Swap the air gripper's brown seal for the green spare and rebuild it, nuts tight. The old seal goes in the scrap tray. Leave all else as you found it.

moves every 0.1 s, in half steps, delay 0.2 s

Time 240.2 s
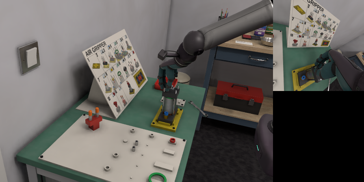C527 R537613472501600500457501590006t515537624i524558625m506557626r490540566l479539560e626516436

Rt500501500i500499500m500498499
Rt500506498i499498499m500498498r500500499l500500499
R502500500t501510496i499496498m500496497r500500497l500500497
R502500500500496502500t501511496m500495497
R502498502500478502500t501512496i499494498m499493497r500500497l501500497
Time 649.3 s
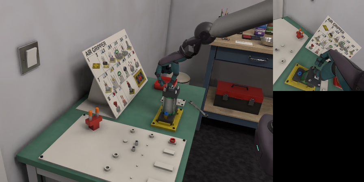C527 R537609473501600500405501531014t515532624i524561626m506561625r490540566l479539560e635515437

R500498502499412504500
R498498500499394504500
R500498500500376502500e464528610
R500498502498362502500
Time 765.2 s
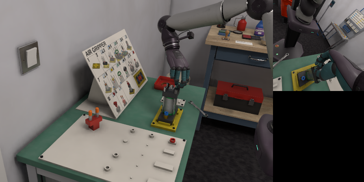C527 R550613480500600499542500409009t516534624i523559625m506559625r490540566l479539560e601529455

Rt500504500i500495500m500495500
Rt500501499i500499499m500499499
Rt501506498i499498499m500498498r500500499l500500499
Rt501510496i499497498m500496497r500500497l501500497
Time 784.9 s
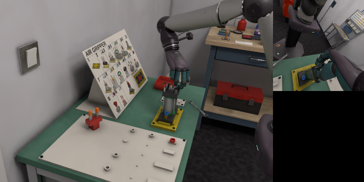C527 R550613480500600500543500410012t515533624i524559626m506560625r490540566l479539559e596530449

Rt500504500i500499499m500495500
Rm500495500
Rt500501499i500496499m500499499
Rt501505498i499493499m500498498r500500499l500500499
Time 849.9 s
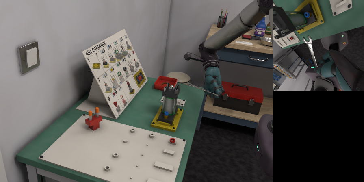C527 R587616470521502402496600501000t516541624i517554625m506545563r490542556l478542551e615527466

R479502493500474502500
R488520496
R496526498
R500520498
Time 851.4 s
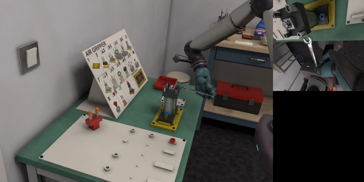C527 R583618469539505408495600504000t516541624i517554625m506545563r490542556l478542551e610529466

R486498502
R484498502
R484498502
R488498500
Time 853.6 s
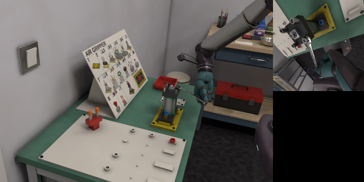C527 R573620459499514401492599514000t515541624i517554625m506545563r490542556l478542551e617523458

R490500485
hold
hold
hold
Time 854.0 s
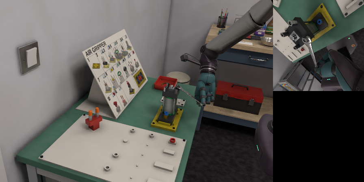C527 R570620457487514402493599515000t515541624i517554625m506545563r490542556l478542551e619522455

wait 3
R504498501502492500500
R509498505502486500500
R514494504500484500500
R518490502498484498500
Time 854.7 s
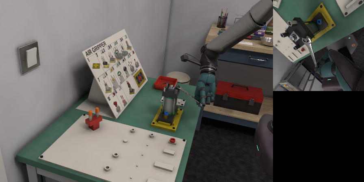C527 R570620457488514402493599515000t515541624i517554625m506545563r490542556l478542551e619522455

R523480497497490496500
R523468493495492491500
R521460497495494489500
R520460503493490489500
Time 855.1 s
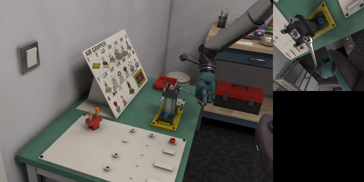C527 R573618457496513401494599513000t516541624i517554625m506545563r490542556l478542551e620521455

R520470517495480493500
R522482529497468496500t500513495i501489496r500501500
R523490539498458498500
R523494543500452500500
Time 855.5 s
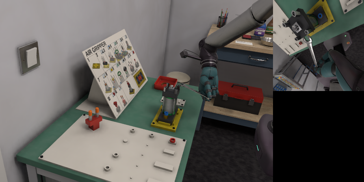C527 R576613458503511401498599510000t516541624i517554625m506545563r490542556l478542551e619522455

R520496547500450500500
R518498551500450500500
R515498552500450500500
R511498554500448500500
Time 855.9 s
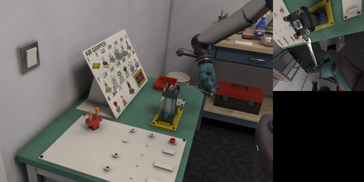C527 R581612465528510405496599510000t515542624i516555625m506545563r490543556l478542551e615525460

R509500554500448500500
R505500553500448500500
R501500553500450500500
R497500552500450500500
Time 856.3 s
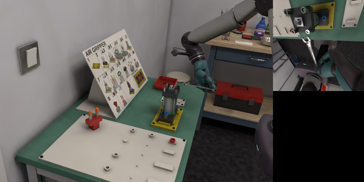C527 R583612474554510416494599508000t515542624i516555625m506545563r490543556l478542551e609529465

R493502552500450500500
R491502551500450500500
R492504545500456500500
R491508537500464500500
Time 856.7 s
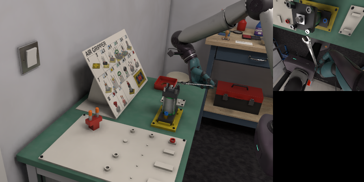C527 R584612483575510434492599506000t515542624i516555625m506545563r490543556l478542551e604533468

R495520524500476500500
R498532514
R501528506
hold
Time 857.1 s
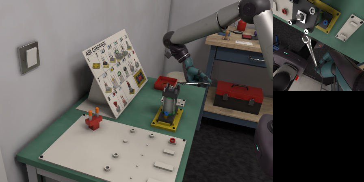C527 R583614490586510449491599505000t515542624i516555625m506545563r490543556l478542551e600536470

hold
hold
R502500498
hold
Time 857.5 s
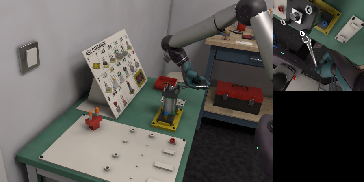C527 R583617490586510450491599505000t515542624i516555625m506545563r490543556l478542551e600537470

hold
R500500498502504502500
R498500498501506504500
R496498498501508504500
R495498495
R491498493
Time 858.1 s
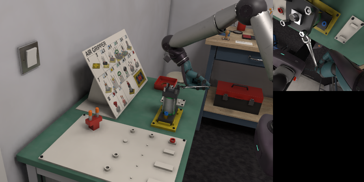C527 R582618490585512448490599505000t515542624i516555625m506545563r490543556l478542551e600537470

R489500493
R487500490
R487500490
R491498493
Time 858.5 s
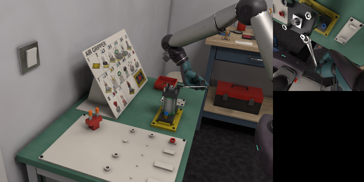C527 R580618489584512447489599506000t515542624i516555625m506545563r490543556l478542551e600537470

hold
hold
hold
Rt501511496i502487495
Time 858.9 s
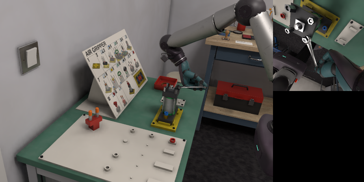C527 R579617488584512447489599506000t515542624i516555625m506545563r490543556l478542551e599537470

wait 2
R502502498500502502500
R504506499497504506500
R504508497495506509500
R505508495495506511500
R505508493495508511500
R505508491495510509500
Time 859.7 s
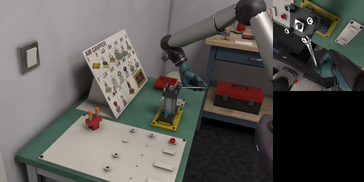C527 R579619488583514445487599504000t515542624i516555625m506545563r490543556l478542551e600537471

R505506489497512508500
R506504487499514504500
R506502487500514502500
R506500485500514500500
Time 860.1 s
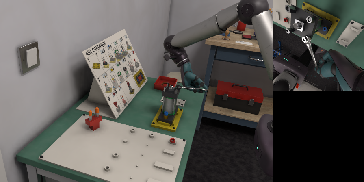C527 R579620486579516441482598503000t515542624i516555625m506545563r490543556l478542551e602536471

R506500485500514500500
R506498483500516500500
R506498483500516500500
R506498483500516502500
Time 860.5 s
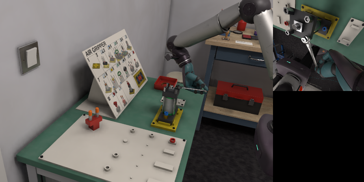C527 R580620484574516435482598504000t515542624i516555625m506545563r490543556l478542551e603535470

R506498483500514502500
R504500482500514500500
R504500482500514500500
R504500482500514500500
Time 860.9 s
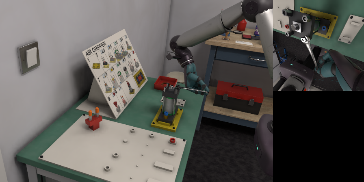C527 R580620482568517429482598506000t515542624i516555625m506545563r490543556l478542551e605533470

R504498482500516500500
R505498480500516500500
R503498480500516500500
R503498480500514500500
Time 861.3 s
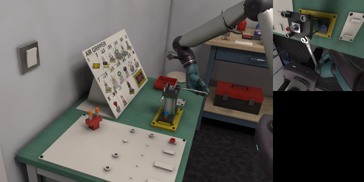C527 R580620480562517423483598507000t515542624i516555625m506545563r490543556l478542551e607532469

R502498482500514500500
R502498482500514500500
R502500482500514502500
R501500480500516502500
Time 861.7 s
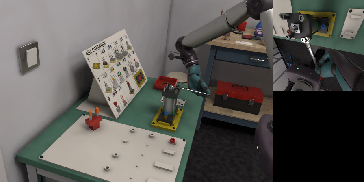C527 R580620477556516419484598509000t515542624i516555625m506545563r490543556l478542551e608531468

R501500480500516500500
R501498480500516500500
R501498480500514500500
R500498482500514500500
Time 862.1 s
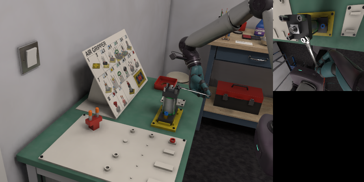C527 R580620475549517414484598510000t515542624i516555625m506545563r490543556l478542551e610530467

R499498480500514500500
R502498500500498500500
hold
hold
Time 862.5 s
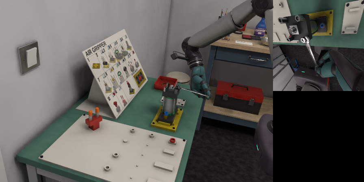C527 R580620472542517411485598511000t514542624i516555625m506545563r490543556l478542551e611529466

hold
hold
hold
R501500492500504502500
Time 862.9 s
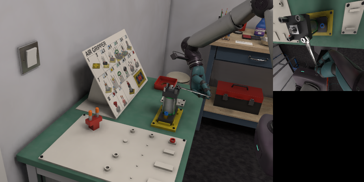C527 R580620474545517412485598511000t515542624i516555625m506545563r490543556l478542551e610529466

R500500486500506502500
hold
R501498490500504500500
hold
hold
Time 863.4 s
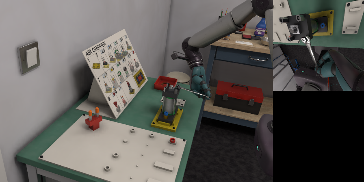C527 R580620472543517411485598511000t515542624i516555625m506545563r490543556l478542551e611529466

hold
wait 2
R502498488500504500500
R500498484500508500500
R500498484
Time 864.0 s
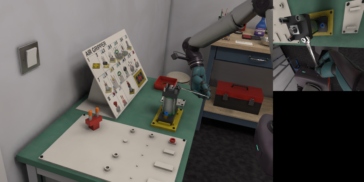C527 R580620472542516411485598511000t515542624i516555625m506545563r490543556l478542551e611529466

hold
hold
hold
hold
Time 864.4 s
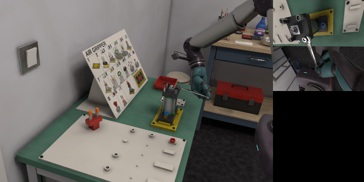C527 R579620471539517409485598512000t515542624i516555625m506545563r490543556l478542551e611528465

hold
hold
R501498490500504500500
R502498486500508500500
R502498486500508500500
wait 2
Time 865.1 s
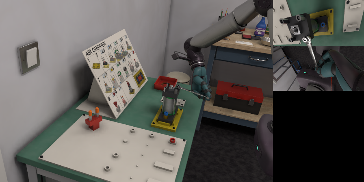C527 R579620470537517409486598512000t515542624i516555625m506545563r490543556l478542551e612527464

hold
hold
R503500494
hold
hold
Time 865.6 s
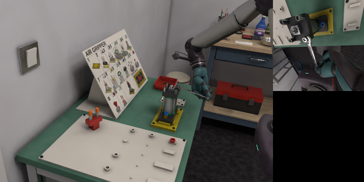C527 R579620469535516408486598512000t515542624i516555625m506545563r490543556l478542551e612527464

R503500492500502502500
R501500490500504502500
R502500488500508500500
R502498486500508500500
R502498486500508500500
R500498486500508500500
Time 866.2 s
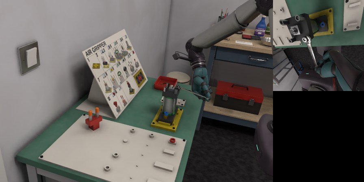C527 R579620469533517407486598513000t515542624i516555625m506545563r490543556l478542551e613527464

R500500484500510500500
R500500484500510500500
R500500484500510500500
R500498486500510500500
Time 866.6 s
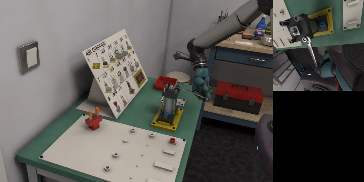C527 R578620467528517406487598513000t515542624i516555625m506545563r490543556l478542551e614526463

R500498486500510500500
R500498486500508500500
R500500486500508500500
R500500484500508500500
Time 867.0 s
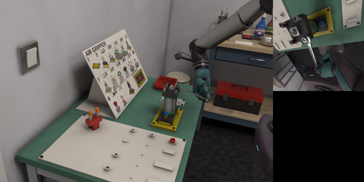C527 R577620466523517404488598514000t515542624i516555625m506545563r490543556l478542551e615525462

R498500484500510500500
R498498484500510500500
R498498484500510500500
R498498486498508500500
